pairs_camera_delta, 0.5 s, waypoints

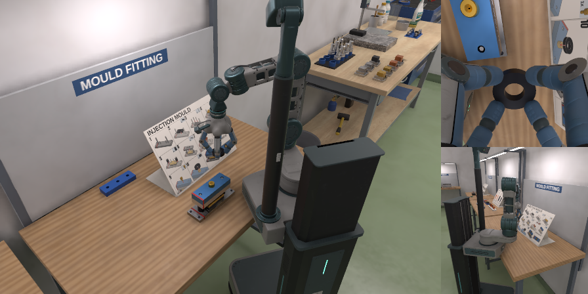R -9 10 1303, 0 80 60, 6 -59 80, 43, tips 0 -31 156, 31 0 157, 0 31 157, -31 0 157. Base. Camera 1819, -1 -81 -59

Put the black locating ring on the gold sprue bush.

position x=-24 y=+91 z=-59 rotation rx=-0.1 ry=-5.2 rz=-3.4 grip=-15 thumb thumb_x=+0 thumb_y=+10 thumb_z=-4 index index_x=-18 index_y=+1 index_z=-8 middle middle_x=-1 middle_y=-18 middle_z=-7 ring ring_x=+18 ring_y=+1 ring_z=-7
